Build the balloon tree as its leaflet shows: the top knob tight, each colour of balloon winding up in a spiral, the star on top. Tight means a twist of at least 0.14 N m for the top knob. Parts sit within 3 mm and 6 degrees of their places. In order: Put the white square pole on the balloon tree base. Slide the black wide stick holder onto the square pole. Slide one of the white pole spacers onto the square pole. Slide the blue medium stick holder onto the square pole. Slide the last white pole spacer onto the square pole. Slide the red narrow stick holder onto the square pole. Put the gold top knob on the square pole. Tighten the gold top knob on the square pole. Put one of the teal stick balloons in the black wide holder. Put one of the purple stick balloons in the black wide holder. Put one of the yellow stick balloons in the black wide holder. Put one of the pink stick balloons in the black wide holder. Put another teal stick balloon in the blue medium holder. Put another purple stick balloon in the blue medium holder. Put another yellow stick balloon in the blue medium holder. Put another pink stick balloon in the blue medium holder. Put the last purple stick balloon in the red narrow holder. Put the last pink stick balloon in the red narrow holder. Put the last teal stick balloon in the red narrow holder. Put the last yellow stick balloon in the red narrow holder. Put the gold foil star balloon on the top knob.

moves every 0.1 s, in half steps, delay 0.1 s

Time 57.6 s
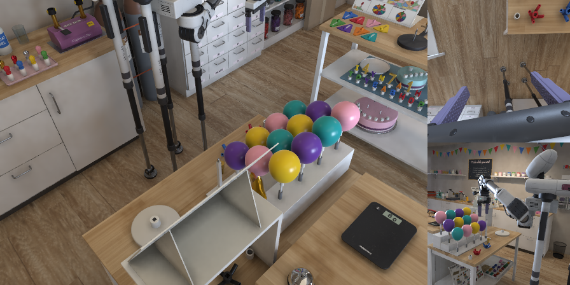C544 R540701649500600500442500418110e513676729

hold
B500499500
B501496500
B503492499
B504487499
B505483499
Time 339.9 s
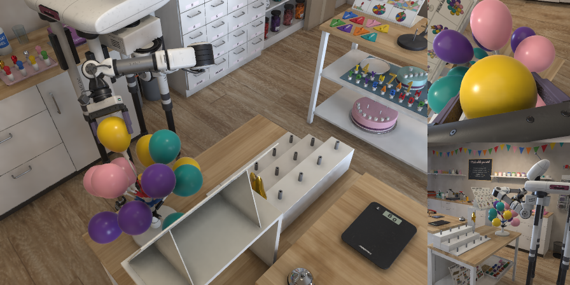C544 R410706470526575439406533499106e482667530

R504512493
R506516492
R506518492
R506518494
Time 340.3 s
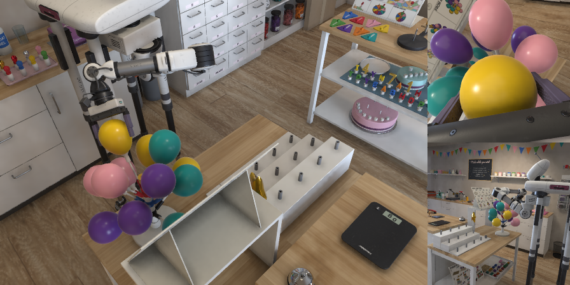C544 R411708469526575439406533499106e482668530

R506520494498500499500
R507524493
R507528490498500499500
R507528490498500499500
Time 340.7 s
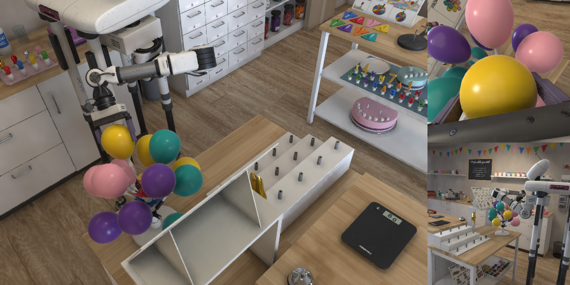C544 R413713467527574438406533499106e483670530

R506526492497500498500
R502518497
hold
hold
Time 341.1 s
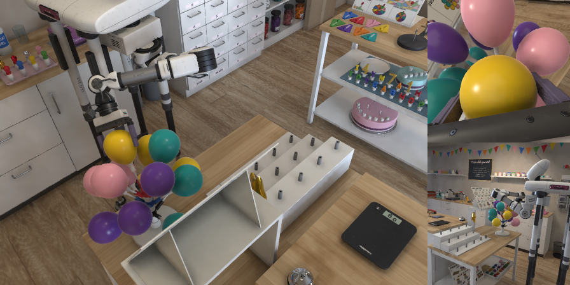C544 R413717466528572437406534498106e483671529

R501502498
R501502498502500501514
hold
R501504503
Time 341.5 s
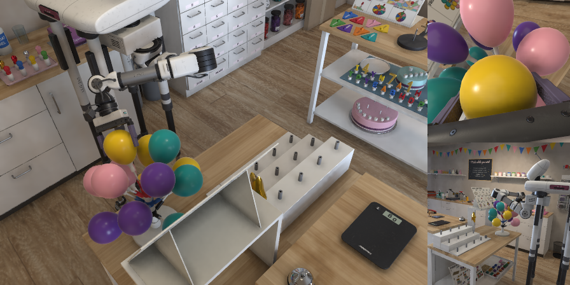C544 R413717466528573437406534498106e483671529

R502506518
R500504536
R494488549e505494511
R489468553500500500494e499486509
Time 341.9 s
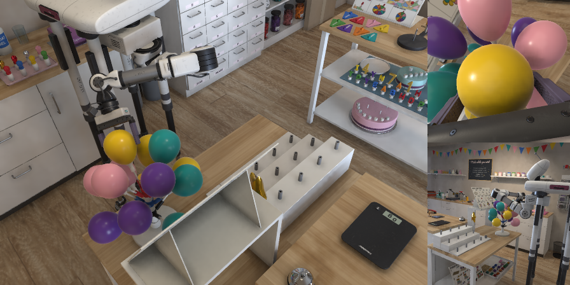C544 R413718471527573437406534498110e484671530

R486452553e497478512
R491444549e496474517
R511444538501494506500e509484525
R533446527504486512494e524498533
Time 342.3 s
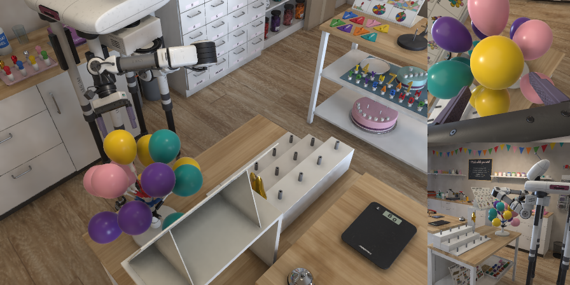C544 R411708482527573437406534498104e484667533

R549460520505476518500e534512535
R552474520506472523494
R553478518507470526500
R553478518508470524494
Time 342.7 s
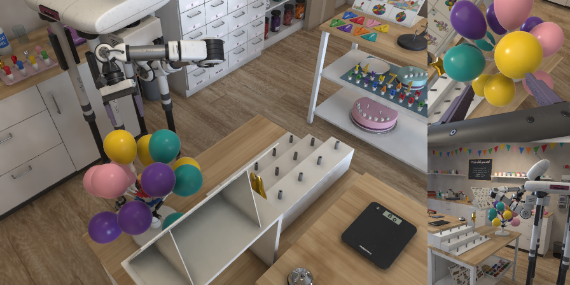C544 R421700487526579444404520483092e491669540

R553478521508470524500
R553480521505470525494e531508554
R553480521505470525500e528494569
R552478520508470524494e524496562
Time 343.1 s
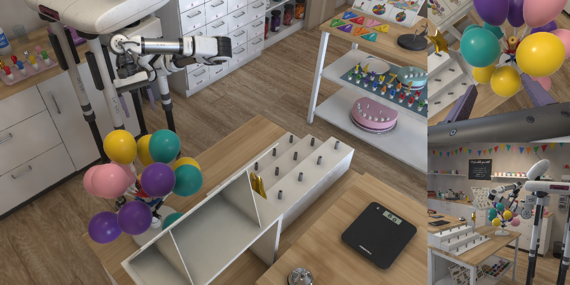C544 R432696491522586453407504463080e498673550

R550476519508470524500
R551478517507470526494
R550478519505470525500e516498563
R550478519505470525500e511490570
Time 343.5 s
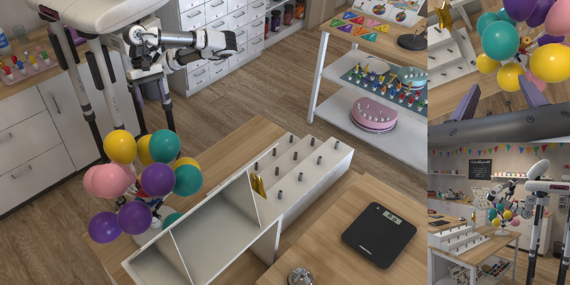C544 R443691495514591462418489444068e503674561

R550480519506470523500e511498555
R549484513506470523500
R549490506506468523500
R548494500504468522503
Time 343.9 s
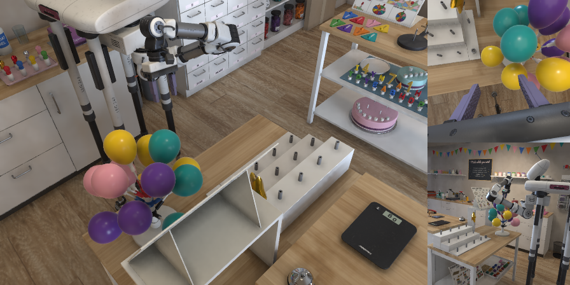C544 R453687498506594468435479427068e505674573

R547500495504466519500
R544506488503466517500
R543514483504464515497
R542520477503464514500
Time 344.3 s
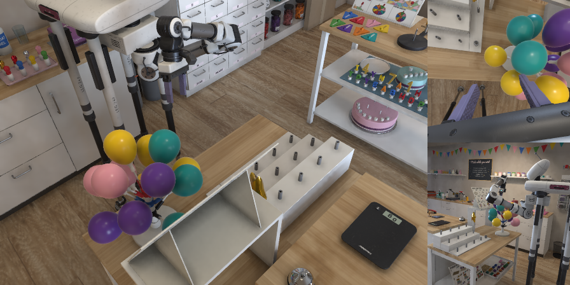C544 R463688497500596471459474413071e507676578

R540524472503464514500
R540524469504464512500
R539526471502462511500
R539526471502462511500
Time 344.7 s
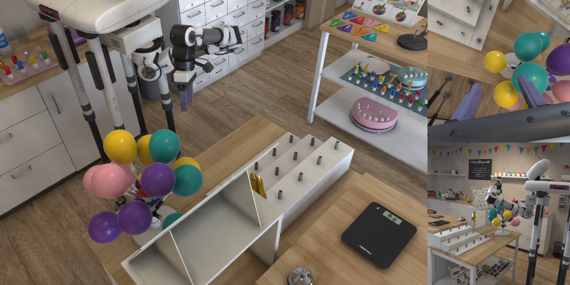C544 R471693491498596474486474405066e508678579

R542526470501462513500
R540526469501462513500
R540528469501464513500
R539528471499464512500
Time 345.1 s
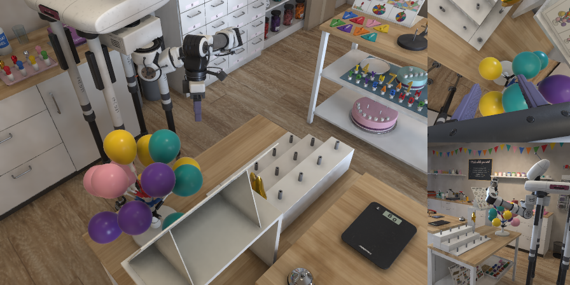C544 R480698485496597474515475404066e508679578

R539528471499462512500
R539528473499462512500
R538530475497464512500
R537532477495464511500
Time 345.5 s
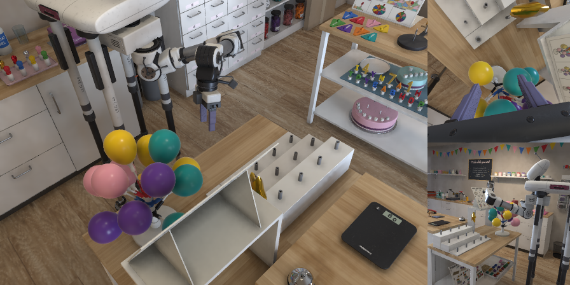C544 R488704479494596473543478412066e509681577

R539532478493462510500
R539532478493462510500
R538534479492462512500
R537534481492462512500
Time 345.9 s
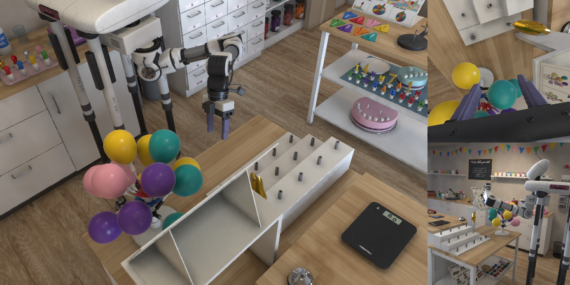C544 R496711474495594467566479428066e510685578

R537532481492464509500
R537532481492464509500
R538534479492462512500
R538534479492462512500
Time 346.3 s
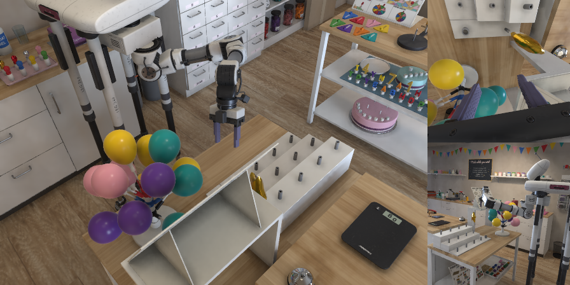C544 R503718470497592461585481450066e511689579

R538532479492464509500
R537532481492464509500
R538534482492462512500
R538534482492462512500
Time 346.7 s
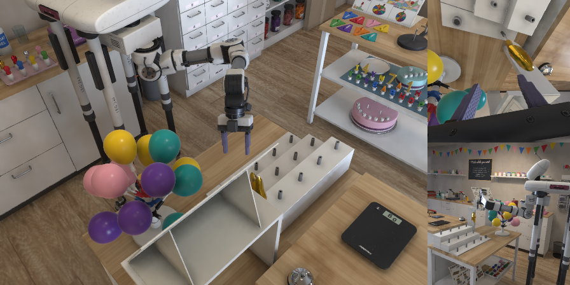C544 R511725466502590456596486476066e512693580

R538534482493462510500
R539532481492462509500
R538532479491464511500
R538532479492464512500
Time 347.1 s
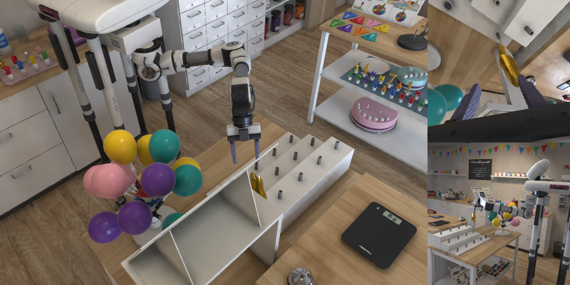C544 R519732462507587452600494504066e512696579

R535532473494468508500
R530530469496474507500
R517518478
R507506493497494501500
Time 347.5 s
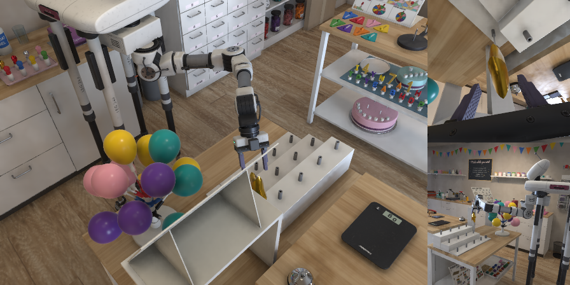C544 R526739456512586451597501525066e512699575

hold
R499500502500500500500
hold
hold
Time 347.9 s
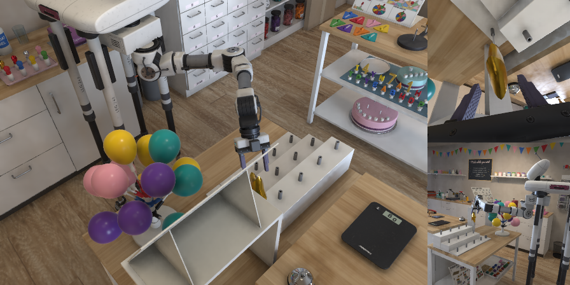C544 R526739456512586450597501526066e512700575

R501522488499500497500
R501546477
R503558471
R504550472498500499500
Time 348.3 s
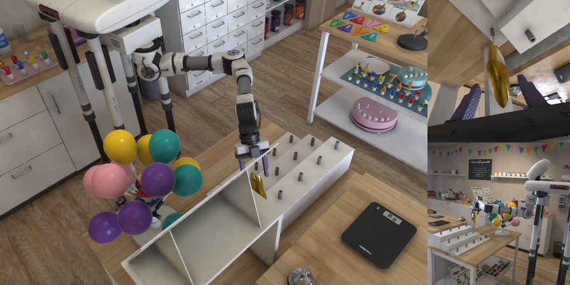C544 R527745453513586450597500526066e512702573

R506546473
R507542476
R506536480
R504526486
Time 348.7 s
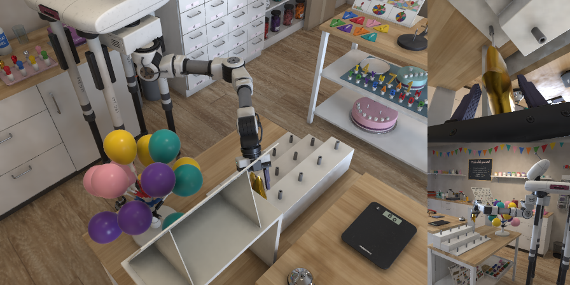C544 R528755448514585450597500526066e512707567

R503514492
hold
R500500500
R500500500500500500460
R500500500500500500460
R500500500500500500460
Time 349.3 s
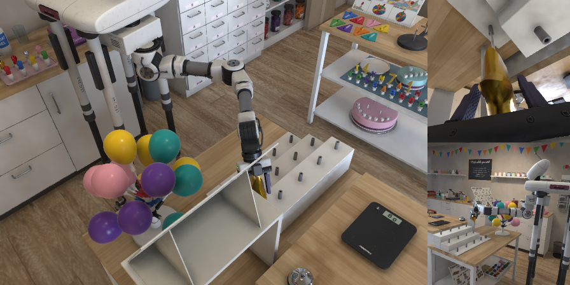C544 R528757446514585450597500525066e511709565

hold
R500500500500500500460
R500500500500500500460
R500500500500500500490
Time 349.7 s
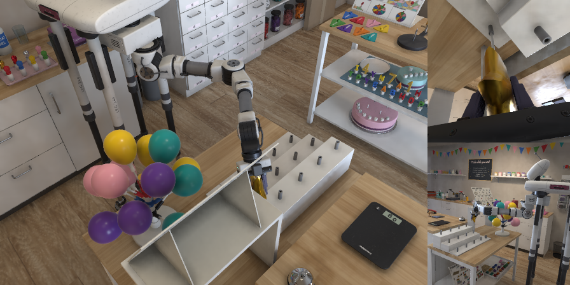C544 R528757446514585450597500525041e511709565

R500500500500500500490
R500496500500500500490
R500472500
R499448502
R499434502
R499438502
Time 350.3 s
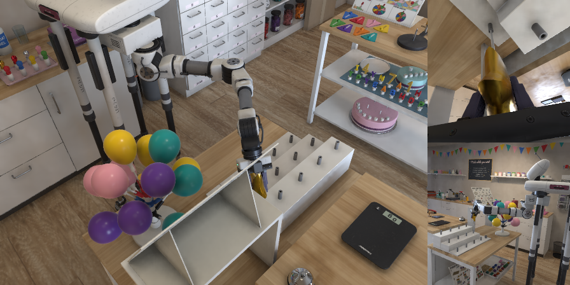C544 R528752446514585450597500526041e511706565

R500462500
hold
R500500500
hold
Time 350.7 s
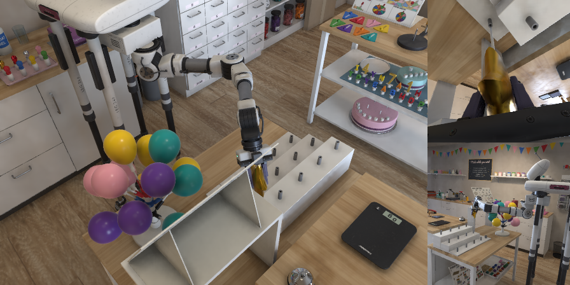C544 R528744446514585450597500525041e511702565

R501494503
R496464514
R488432528
R472412534503506502500
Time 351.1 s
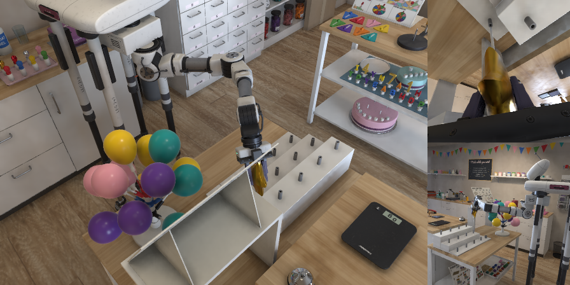C544 R528739448514585450597499526041e511701566

R457408532505512503500
R447408530506514506500
R441408531506514506500e493462510
R440406530506516506500
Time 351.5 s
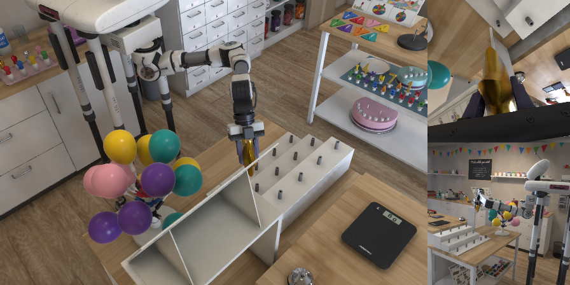C544 R519720455508587451598501518041e511691571

R439406527506516506500
R439406520506518506500
R438406510504520505500
R441408495504522505500
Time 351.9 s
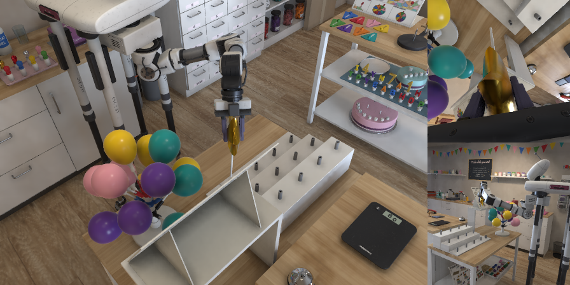C544 R506700460499589454600505506041e508683571

R441412480502522504500
R441414466501524503500
R442416457499526502500
R438424452497526501500
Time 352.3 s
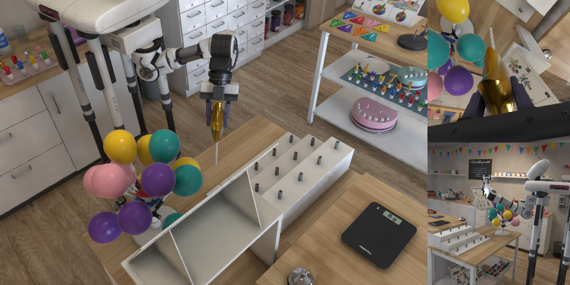C544 R494681455489589456599507490041e503674562

R434436454498528499500
R424450462497530498500
R413464471496532499500
R406482483496532499500
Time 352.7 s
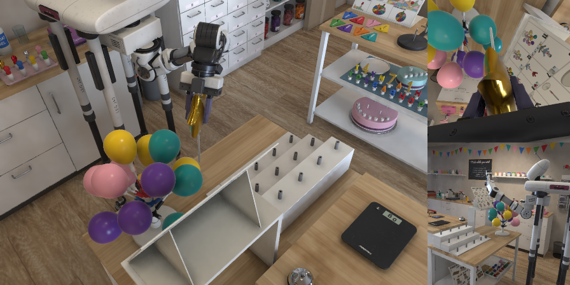C544 R479669447480588458595506469041e494667548

R397496492494534498500
R389508498494536498500
R384514502495536497500
R382516504495536497500
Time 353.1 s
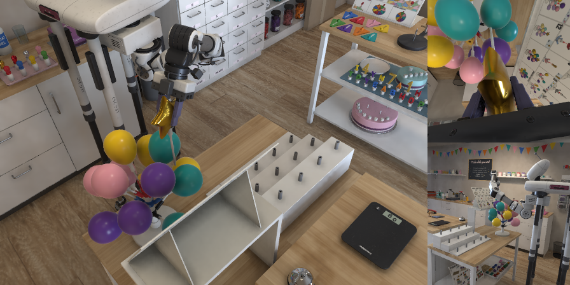C544 R457668445471587461584503446041e490667542

R384516505494536498500
R397520506496530499500
R417528510496524499500
R445538511498516499500
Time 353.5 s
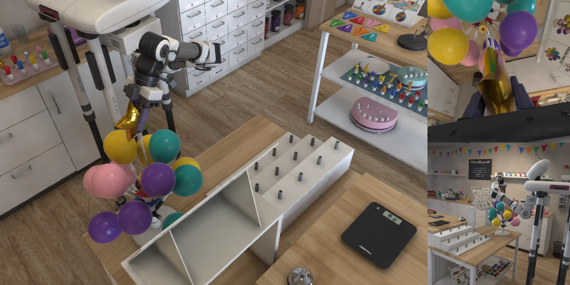C544 R434672446464587465569499428041e488669536

R470542513
R489528509
hold
R500502500
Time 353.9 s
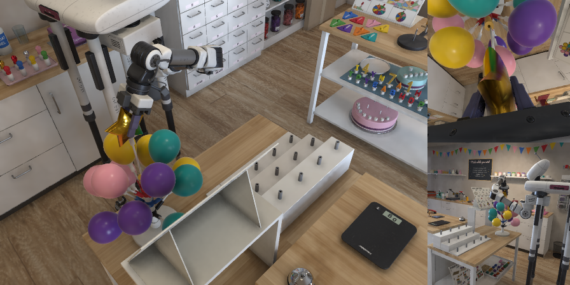C544 R428679448463587466566498425041e490673535

hold
R500500500
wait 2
R502498501
hold
